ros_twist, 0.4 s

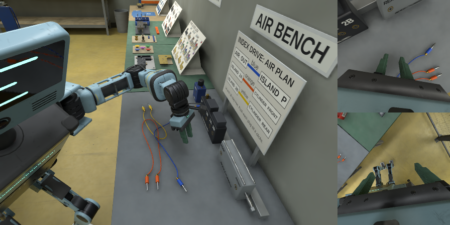R 426 -259 377, 0 0 -100, 0 -100 0, 110. L 534 398 95, 33 -4 -94, -14 -99 -1, 31. Base. Camera 653 -138 672, -28 72 -64, 92 39 4

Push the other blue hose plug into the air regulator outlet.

right_twist: {linear: {x: 0.000, y: 0.000, z: 0.000}, angular: {x: 0.00, y: 0.00, z: 0.00}}
right_gripper: {position: 0.110}
left_twist: {linear: {x: 0.045, y: -0.223, z: -0.012}, angular: {x: 0.00, y: -0.01, z: -0.52}}
left_gripper: {position: 0.031}
cmd_vel: {linear: {x: 0.000, y: 0.000}, angular: {z: 0.000}}
